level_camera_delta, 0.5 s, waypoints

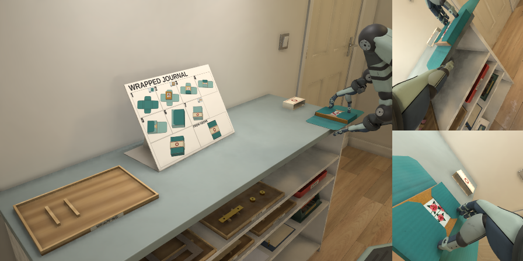R 684 504 1404, 0 100 1, -70 -1 72, 75, tips 13 -3 105, 18 85 105, 3 84 105, -11 85 102. L 659 577 1166, 0 100 -1, 49 0 -87, 26, tips 47 -87 62, 23 -120 81, 4 -131 84, -15 -122 81. Base. Camera 1397, 0 40 91, 100 0 0

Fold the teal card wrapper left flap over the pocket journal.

R500502500499500500498t500501500i500500500m500498501r500500500 L503484509500485500499t500500500i500500500m500500501r500500500 B500500500
